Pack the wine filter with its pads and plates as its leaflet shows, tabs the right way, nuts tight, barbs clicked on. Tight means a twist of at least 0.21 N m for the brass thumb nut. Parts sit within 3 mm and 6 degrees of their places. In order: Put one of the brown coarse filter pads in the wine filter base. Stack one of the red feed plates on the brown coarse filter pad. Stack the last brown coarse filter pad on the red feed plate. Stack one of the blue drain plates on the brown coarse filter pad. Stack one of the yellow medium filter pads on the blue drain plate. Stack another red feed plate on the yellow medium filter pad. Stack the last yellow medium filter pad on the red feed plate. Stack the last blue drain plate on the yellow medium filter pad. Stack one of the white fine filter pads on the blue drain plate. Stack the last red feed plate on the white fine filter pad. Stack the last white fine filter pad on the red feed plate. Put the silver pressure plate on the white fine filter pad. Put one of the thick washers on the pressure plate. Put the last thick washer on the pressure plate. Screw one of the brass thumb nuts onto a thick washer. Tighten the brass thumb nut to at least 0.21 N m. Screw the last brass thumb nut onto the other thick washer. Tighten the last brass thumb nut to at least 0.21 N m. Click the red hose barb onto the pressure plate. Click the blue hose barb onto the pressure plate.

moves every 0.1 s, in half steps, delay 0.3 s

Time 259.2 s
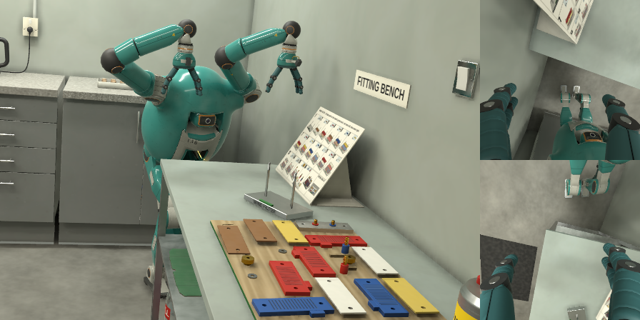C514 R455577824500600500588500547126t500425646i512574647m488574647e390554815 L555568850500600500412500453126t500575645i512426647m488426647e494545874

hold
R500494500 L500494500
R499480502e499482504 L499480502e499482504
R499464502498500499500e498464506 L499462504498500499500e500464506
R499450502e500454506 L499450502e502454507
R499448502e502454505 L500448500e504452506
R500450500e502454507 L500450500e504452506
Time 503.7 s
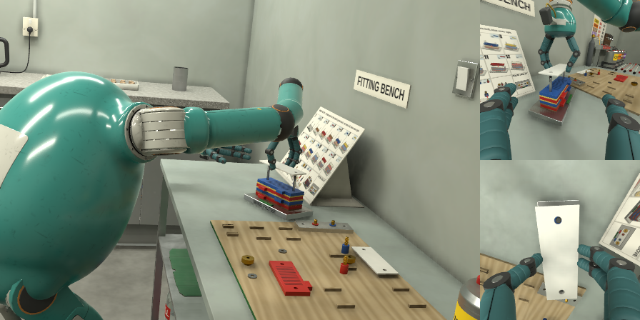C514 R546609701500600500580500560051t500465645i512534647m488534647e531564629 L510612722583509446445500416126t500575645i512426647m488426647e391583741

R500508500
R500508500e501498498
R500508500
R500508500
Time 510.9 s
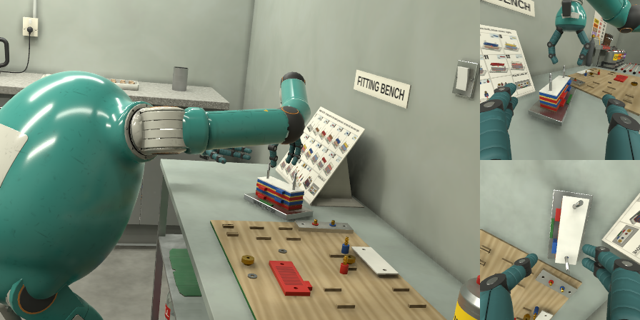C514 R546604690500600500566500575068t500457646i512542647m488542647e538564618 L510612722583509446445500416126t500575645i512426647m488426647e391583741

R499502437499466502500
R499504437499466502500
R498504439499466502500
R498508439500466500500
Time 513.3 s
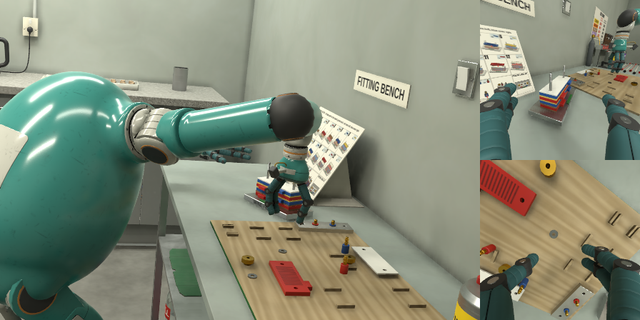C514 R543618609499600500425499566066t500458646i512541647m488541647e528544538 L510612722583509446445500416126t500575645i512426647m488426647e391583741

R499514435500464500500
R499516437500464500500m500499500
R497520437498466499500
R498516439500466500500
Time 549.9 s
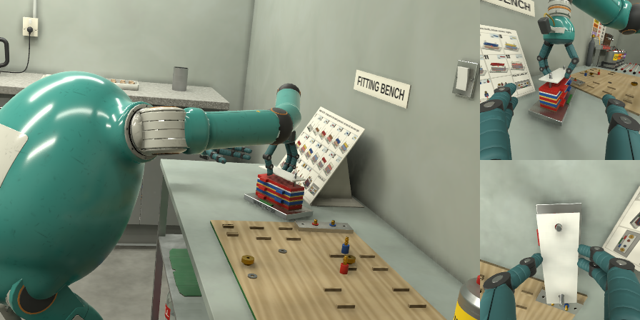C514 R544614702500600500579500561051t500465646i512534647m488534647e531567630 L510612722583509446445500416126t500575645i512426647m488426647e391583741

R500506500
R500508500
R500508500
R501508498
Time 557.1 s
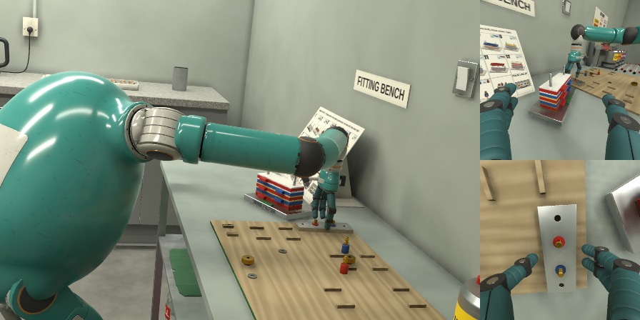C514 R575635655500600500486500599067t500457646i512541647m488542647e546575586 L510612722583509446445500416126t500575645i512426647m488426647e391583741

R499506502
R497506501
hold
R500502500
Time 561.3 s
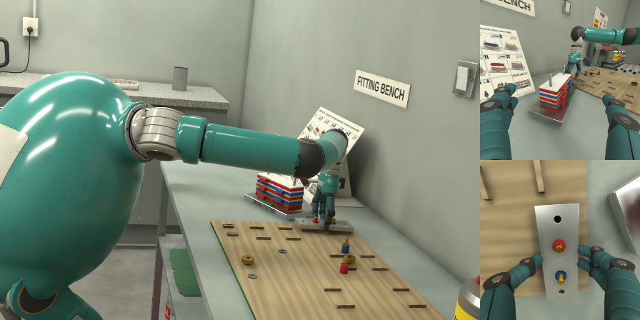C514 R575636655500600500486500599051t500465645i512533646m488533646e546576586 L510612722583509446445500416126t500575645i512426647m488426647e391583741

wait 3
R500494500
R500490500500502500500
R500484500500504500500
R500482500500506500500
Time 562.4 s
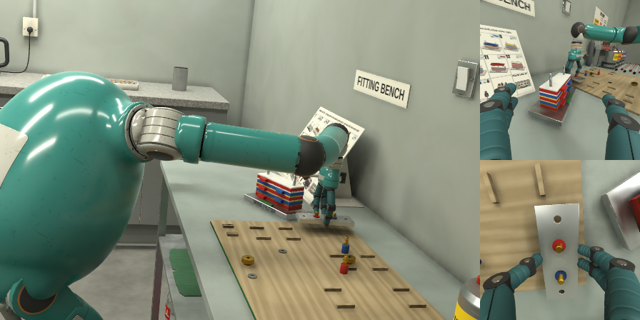C514 R575632655500600500489500599051t500465645i512533646m488533646e546574586 L510612722583509446445500416126t500575645i512426647m488426647e391583741

R497474501500508500500
R497472501500508500500
R496472505500508500500
R495472507500508500500
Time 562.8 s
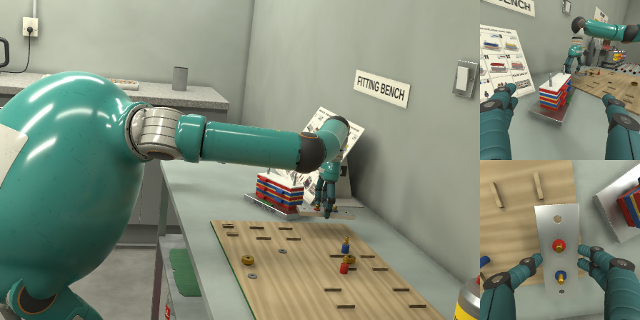C514 R575626656500600501494499600051t500465645i512533646m488533646e546572586 L510612722583509446445500416126t500575645i512426647m488426647e391583741

R495472509500508500500
R495474509500510500500
R495474509498512499500
R494472510500512500500
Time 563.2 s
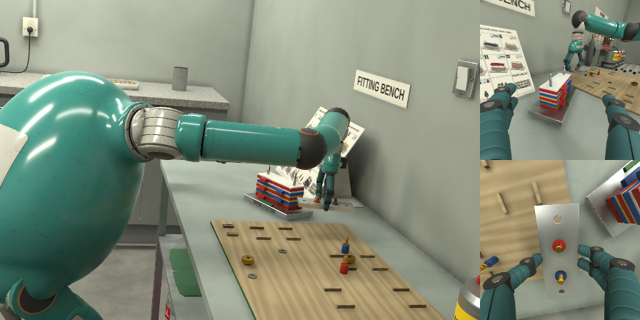C514 R574621656500600501500499600051t500465645i512533646m488533646e546570587 L510612722583509446445500416126t500575645i512426647m488426647e391583741

R493472512500512500500
R490474513500514500500
R490474515500514500500
R489474513500514500500
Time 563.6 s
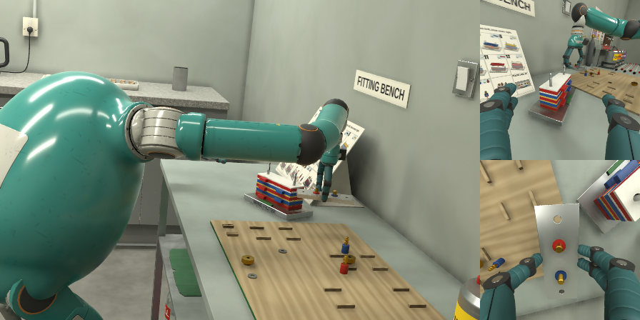C514 R573615658500600500508500600051t500465645i512533646m488533646e546568590 L510612722583509446445500416126t500575645i512426647m488426647e391583741

R490472513500514500500
R490472513500514500500
R490474515500514500500
R488474519500514500500
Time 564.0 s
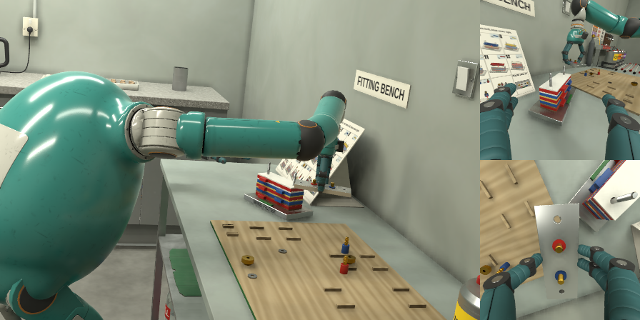C514 R571610661500600500518500598051t500465645i512533646m488533646e545566593 L510612722583509446445500416126t500575645i512426647m488426647e391583741

R485478522500516500500
R484480526500518500500e494486521
R480486529500518500500
R480490531500518500500
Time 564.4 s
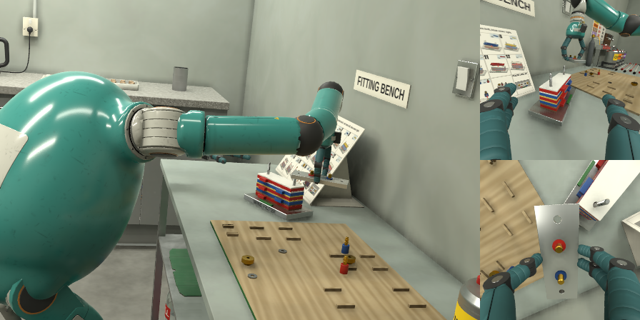C514 R569604665500600500529500596051t500465645i512533646m488533646e545564596 L510612722583509446445500416126t500575645i512426647m488426647e391583741

R477494536500518500500
R477494538501520498500
R473496541501520498500
R473498543500520500500
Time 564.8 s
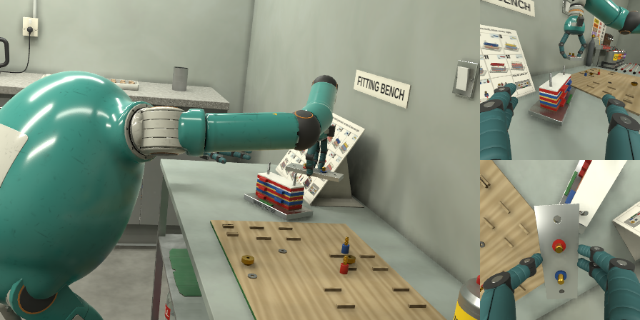C514 R565602671500600500541500591051t500465645i512533646m488533646e543562602 L510612722583509446445500416126t500575645i512426647m488426647e391583741

R473500543500520500500
R471498542500520500500
R471498542500520500500
R471498540500520500500
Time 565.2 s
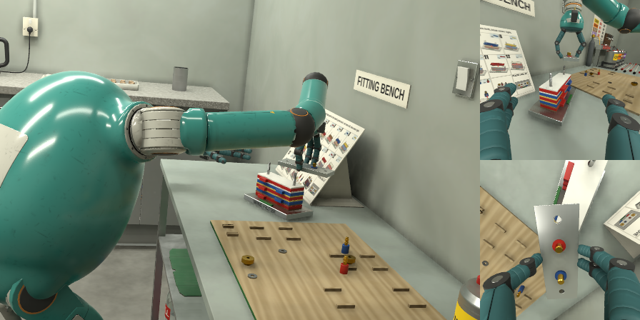C514 R560601680500600500555500584051t500465645i512533646m488533646e541562610 L510612722583509446445500416126t500575645i512426647m488426647e391583741

R472498539501520498500
R475498537501518498500
R478498534500516500500
R481498531500516500500
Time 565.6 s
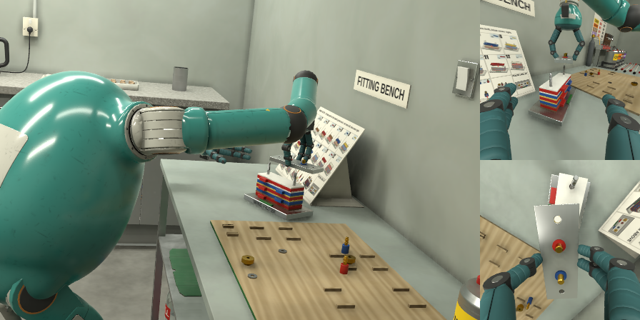C514 R553601689500600500567500574051t500465645i512533646m488533646e537562619 L510612722583509446445500416126t500575645i512426647m488426647e391583741

R485498527500516500500
R488502521500514500500
R490504515500508500500e491494512
R491506512
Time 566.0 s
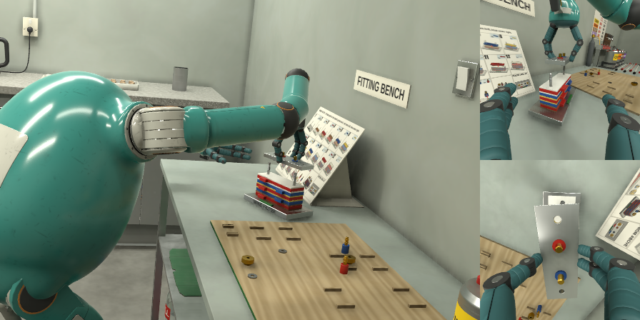C514 R549601696501600500576500565051t500465645i512533646m488533646e533562626 L510612722583509446445500416126t500575645i512426647m488426647e391583741

R495508509
R499510504
R500512500
R500508500
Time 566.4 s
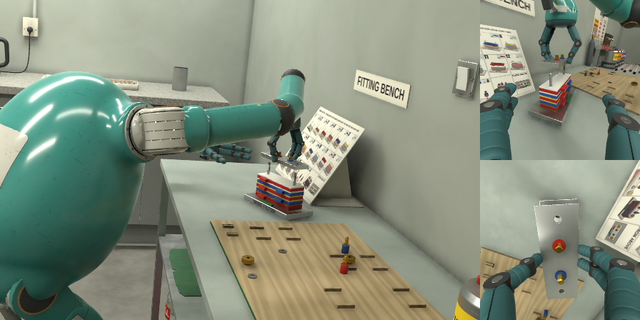C514 R546602700501600499580500560051t500465645i512533646m488533646e531561629 L510612722583509446445500416126t500575645i512426647m488426647e391583741

hold
hold
hold
hold
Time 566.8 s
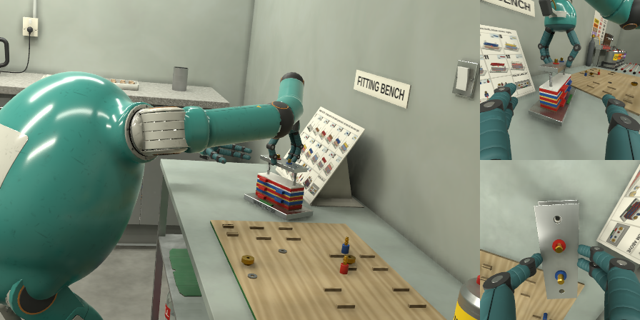C514 R546605701501600500580500560051t500465645i512533646m488533646e531563629 L510612722583509446445500416126t500575645i512426647m488426647e391583741

hold
R498498499500502500500
hold
R498500499
R498502499
R498504499
R500502500
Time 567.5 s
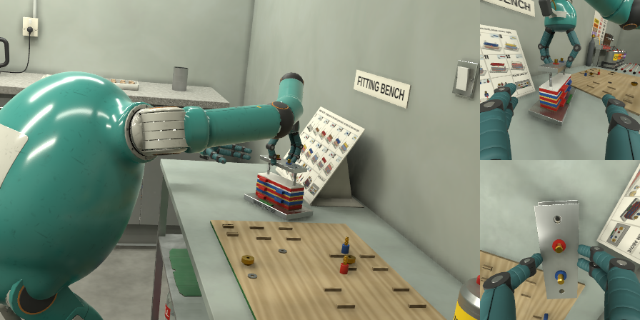C514 R546605701501600500580500559051t500465645i512533646m488533646e531563629 L510612722583509446445500416126t500575645i512426647m488426647e391583741

R500502500
R500504500
R498506499
R498504499
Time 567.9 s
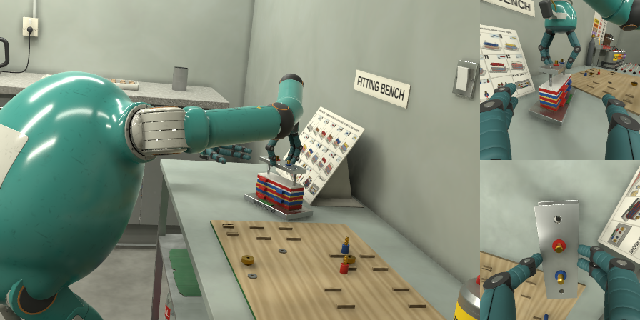C514 R546606700501600500581500559051t500465645i512533646m488533646e531563629 L510612722583509446445500416126t500575645i512426647m488426647e391583741

R500502500
R500504500
R500506500
R501506498
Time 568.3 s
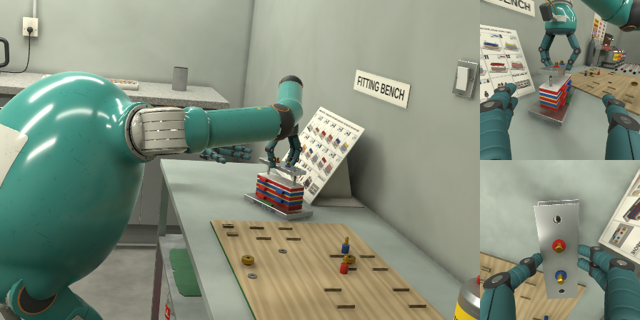C514 R546607700501600500580500559051t500465645i512533646m488533646e531564629 L510612722583509446445500416126t500575645i512426647m488426647e391583741

R501506498
R500506500
R500506500
R500506500
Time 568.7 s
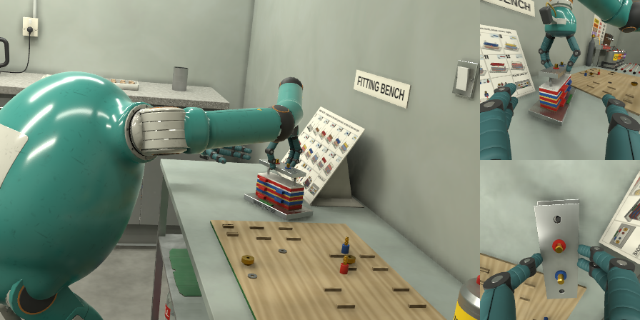C514 R546609700500600500580500559051t500465645i512533646m488533646e531565629 L510612722583509446445500416126t500575645i512426647m488426647e391583741

R500508500
R497508501
R497506501
hold
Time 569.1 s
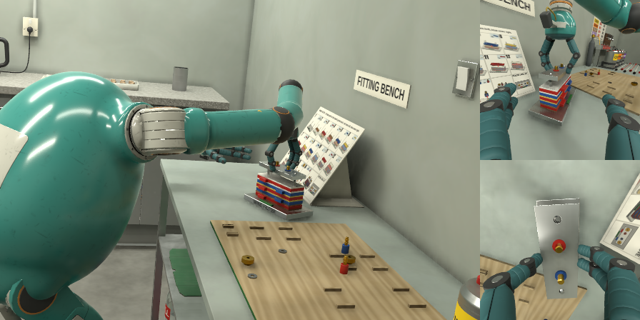C514 R546610700501600500581500559051t500465645i512533646m488533646e532566628 L510612722583509446445500416126t500575645i512426647m488426647e391583741

hold
hold
hold
hold
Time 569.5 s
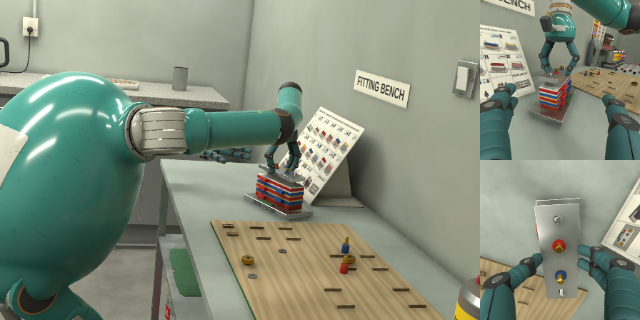C514 R546612701500600500581500559051t500465645i512533646m488533646e532567629 L510612722583509446445500416126t500575645i512426647m488426647e391583741

hold
R500498500
R500500500
R500502500
R500504500
R499504502
R499504502
R500504500
R500506500
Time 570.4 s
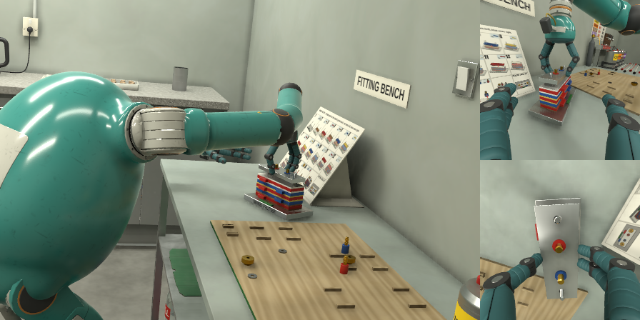C514 R546613701500600500581500559051t500465645i512533646m488533646e532567628 L510612722583509446445500416126t500575645i512426647m488426647e391583741

R500506500
R500506500
R498506499
R498506499
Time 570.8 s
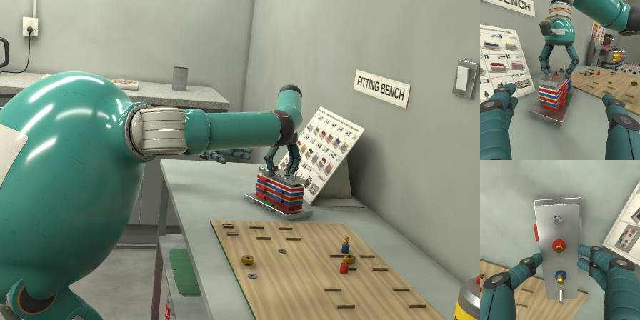C514 R546614701501600500581500559051t500465645i512533646m488533646e532568629 L510612722583509446445500416126t500575645i512426647m488426647e391583741

R500504500
R500502500
R500502500
R500502500
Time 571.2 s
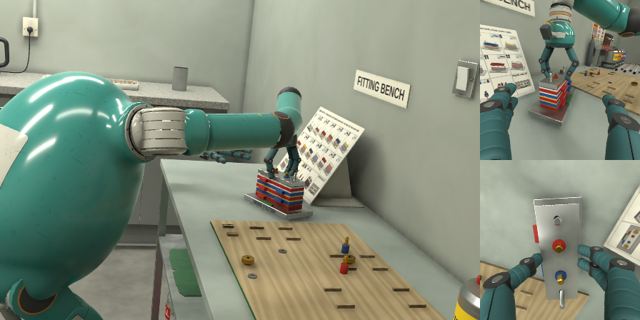C514 R546616701501600500581500559051t500465645i512533646m488533646e532569628 L510612722583509446445500416126t500575645i512426647m488426647e391583741

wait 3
R500502500t500506499i500495499m500495499
Rt500500501i500499500m500499500
Rt500499500i500502500m500502500
Rt500498500i500503500m500503500
Rt500497499i500504500m500504500
Rt500496500i500504500m500504500
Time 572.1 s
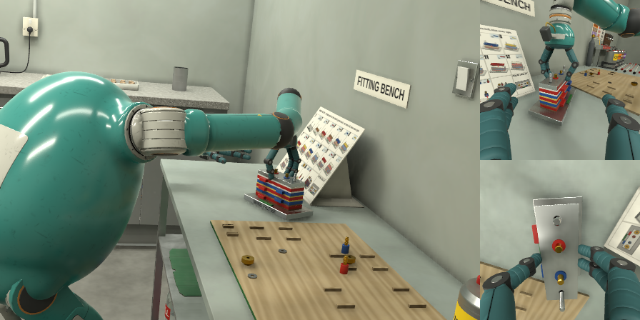C514 R546617701501600500581500559053t500464646i512534646m488534646e532569628 L510612722583509446445500416126t500575645i512426647m488426647e391583741

Rt500497500
hold
hold
hold
R502492501t500499500i500501500m500501500
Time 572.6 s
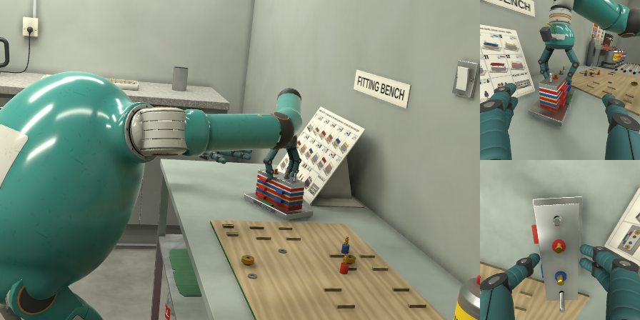C514 R546617701501600500580500559062t500460646i512539646m488539646e532569628 L510612722583509446445500416126t500575645i512426647m488426647e391583741

R500482500t500498500i500502500m500502500
R500468500
R500458500t500498500i500503500m500503500
R500452496
R499454487
R500466472
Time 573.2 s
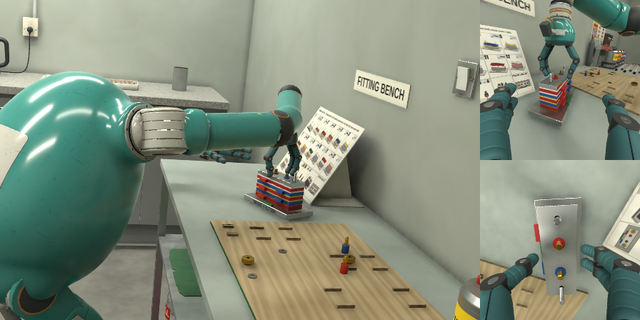C514 R546613701501600500580500559065t500458646i512540646m488540646e531568629 L510612722583509446445500416126t500575645i512426647m488426647e391583741

R499478459e525490456
R499492442
R496500428e539492421
R496506417
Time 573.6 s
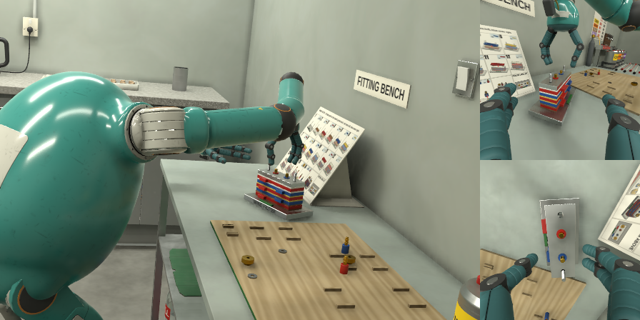C514 R546604698501600500580500559068t500457646i512542646m488542646e533564626 L510612722583509446445500416126t500575645i512426647m488426647e391583741

R498502411
R499502409
R500506410501498503500t500499500i500501500
R500516412e515496407
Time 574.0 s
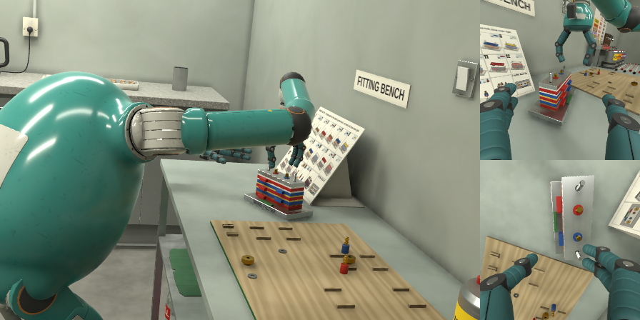C514 R545603683501600500581499559068t500457646i512542646m488542646e541562610 L510612722583509446445500416126t500575645i512426647m488426647e391583741

R498526411499500502500t500498500m500502500
R497532413i500501500
R497534413t500498500i500502500
R495536412
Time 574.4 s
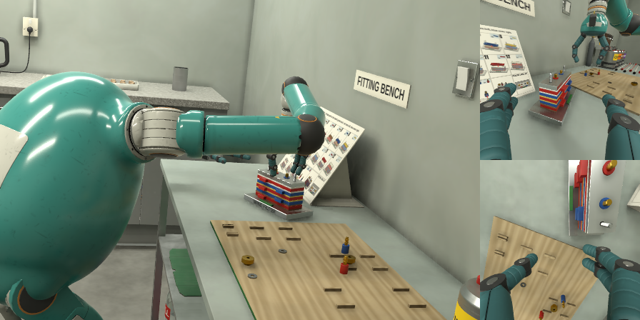C514 R545605664501600501580499560069t500457646i512543646m488542646e546563590 L510612722583509446445500416126t500575645i512426647m488426647e391583741

R495538412t500498500i500502500m500502500
R498542416
R500542416t500498500i500502500m500502500
R500540412t500499500
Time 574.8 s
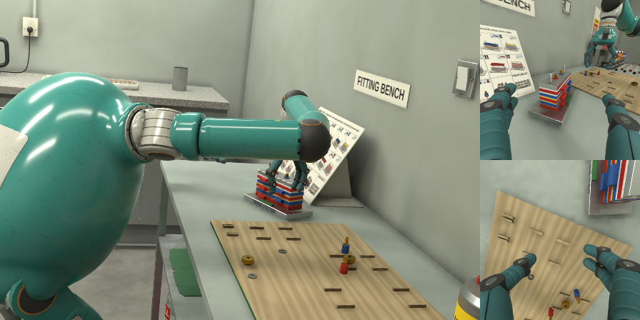C514 R544612644500600501580499560072t500455646i512544646m488544646e545562570 L510612722583509446445500416126t500575645i512426647m488426647e391583742

R500538410t500499500i500502500m500502500
R500536416t500499500
R498534426
R498528439t500499500
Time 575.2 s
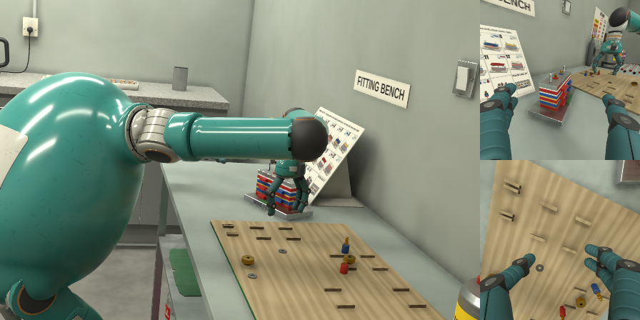C514 R544621626500600500580499560075t500453646i512546646m488546646e539557551 L510612722583509446445500416126t500575645i512426647m488426647e391583741

R500522451
R500514466
R499508480
R499504491
